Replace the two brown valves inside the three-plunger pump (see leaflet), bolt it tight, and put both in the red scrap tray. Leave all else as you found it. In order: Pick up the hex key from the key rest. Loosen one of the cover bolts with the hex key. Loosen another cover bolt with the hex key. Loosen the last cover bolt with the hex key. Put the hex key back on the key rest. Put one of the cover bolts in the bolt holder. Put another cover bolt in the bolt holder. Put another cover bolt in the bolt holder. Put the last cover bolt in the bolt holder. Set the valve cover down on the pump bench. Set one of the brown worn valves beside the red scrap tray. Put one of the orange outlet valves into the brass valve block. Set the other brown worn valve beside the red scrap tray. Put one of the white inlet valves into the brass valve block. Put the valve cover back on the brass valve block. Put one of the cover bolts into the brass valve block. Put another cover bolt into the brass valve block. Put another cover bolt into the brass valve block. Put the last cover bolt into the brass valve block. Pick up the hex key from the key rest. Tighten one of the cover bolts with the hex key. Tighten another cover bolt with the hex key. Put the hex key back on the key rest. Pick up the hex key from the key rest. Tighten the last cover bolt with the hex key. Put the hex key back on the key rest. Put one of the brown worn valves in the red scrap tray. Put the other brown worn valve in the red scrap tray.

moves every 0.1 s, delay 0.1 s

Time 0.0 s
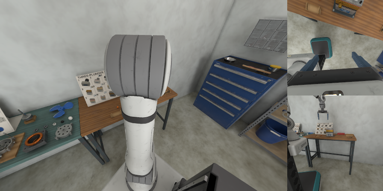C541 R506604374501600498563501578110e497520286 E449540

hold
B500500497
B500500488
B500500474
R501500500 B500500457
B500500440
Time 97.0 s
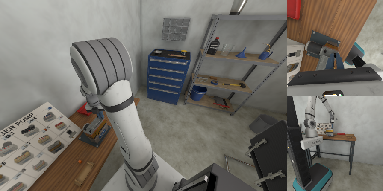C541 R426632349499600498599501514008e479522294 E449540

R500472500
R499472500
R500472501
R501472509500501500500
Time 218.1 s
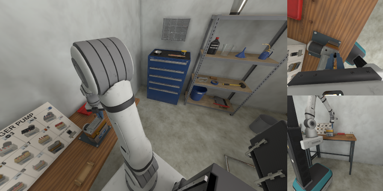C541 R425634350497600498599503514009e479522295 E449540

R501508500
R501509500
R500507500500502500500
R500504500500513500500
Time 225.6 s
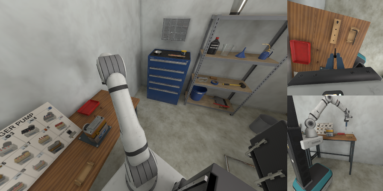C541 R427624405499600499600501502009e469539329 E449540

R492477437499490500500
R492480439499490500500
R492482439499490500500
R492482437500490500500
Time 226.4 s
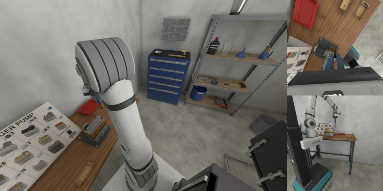C541 R421611354499600499595501530009e481522293 E449540

R489491439499490500500
R490494440499490500500
R491501443499490500500
R492508450499492500500
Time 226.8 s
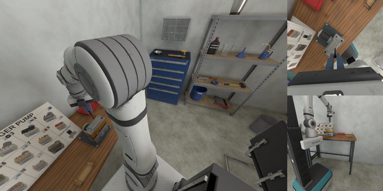C541 R417610331500600499590501543009e489520282 E449540

R494514467499495500500
R497516484
R498511495
hold
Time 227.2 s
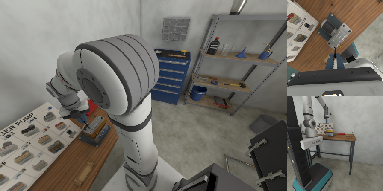C541 R417615324500600498589501545009e490519281 E449540

hold
R500500500
hold
R500502500
R501506499500500501500
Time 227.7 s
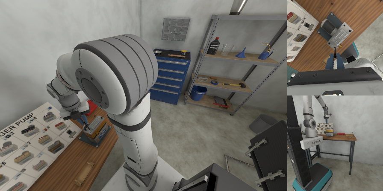C541 R416615324500600498589501545009e489519281 E449540

R501509499499500501500
R500509499
R499508499
R499506499
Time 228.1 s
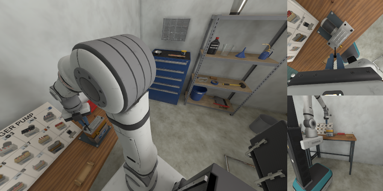C541 R416619324499600497589502545009e488520281 E449540

R500505500
R500504501
R500504500
R500503499
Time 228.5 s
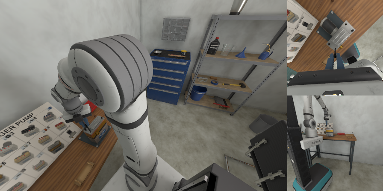C541 R416621324499600497589502545009e487520282 E449540

R501503499
hold
hold
hold
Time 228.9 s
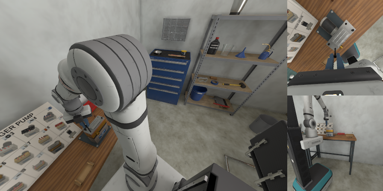C541 R416621324499600497589502545009e487520282 E449540

R499502500
R499505500
R500508500
R500508499
R500507499
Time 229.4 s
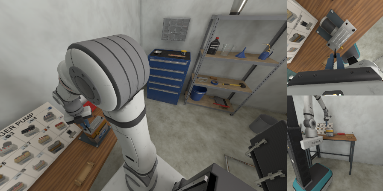C541 R416624323499600497589502545009e486520283 E449540

R500506500
hold
R500501500
hold
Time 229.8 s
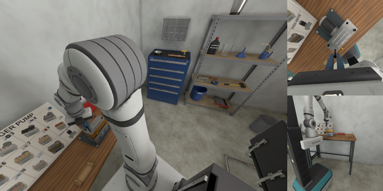C541 R416626323499600497589502545009e485520283 E449540

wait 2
R500506500
R500512500
R501516500
R501515500
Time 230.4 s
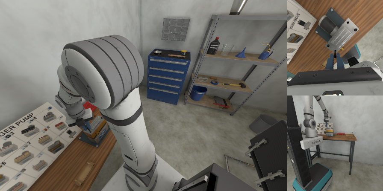C541 R416630323499600497589502545009e483520284 E449540

R501512500
R500509500
R500507500
R500505500
